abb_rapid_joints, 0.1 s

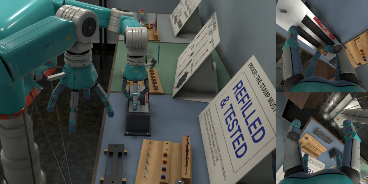R joints 78 87 -52 126 111 -99 -29, 340 -319 251, 0 0 -100, 0 100 0, 126, tips 0 -73 123, 72 0 123, 0 72 123, -72 0 123. L joints 77 23 -62 89 -103 94 83, 446 12 105, 3 -7 -100, 100 8 3, 14, tips 0 14 123, 78 0 121, 0 -14 123, -80 0 121. Torso joints 457. Base. Camera 516 -965 678, -5 87 -49, 100 9 5
T_ROB_R: MoveAbsJ [77.9,86.7,-51.6,126.3,111.3,-98.7,-29.4], vmax, fine, tool0;
T_ROB_R: g_MoveTo 126.1;
T_ROB_R: Set_thumb [0.0,-72.6,123.2];
T_ROB_R: Set_index [72.4,0.0,123.3];
T_ROB_R: Set_middle [0.0,72.4,123.3];
T_ROB_R: Set_ring [-72.4,0.0,123.3];
T_ROB_L: MoveAbsJ [77.3,23.2,-62.3,89.5,-102.6,94.3,82.7], vmax, fine, tool0;
T_ROB_L: g_MoveTo 14.4;
T_ROB_L: Set_thumb [0.0,13.9,123.3];
T_ROB_L: Set_index [77.9,0.0,121.1];
T_ROB_L: Set_middle [0.0,-13.9,123.3];
T_ROB_L: Set_ring [-80.0,0.0,120.6];
Set_torso [456.9];
Set_base [0.0,0.0,0.0];

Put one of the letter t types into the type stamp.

T_ROB_L: MoveAbsJ [78.0,23.4,-61.7,89.6,-101.6,95.0,82.7], vmax, fine, tool0;
T_ROB_L: g_MoveTo 14.7;
T_ROB_L: Set_thumb [0.0,13.4,123.2];
T_ROB_L: Set_index [89.3,0.0,114.4];
T_ROB_L: Set_middle [0.0,-13.4,123.2];
T_ROB_L: Set_ring [-91.4,0.0,112.7];
Set_base [0.1,0.0,0.0];
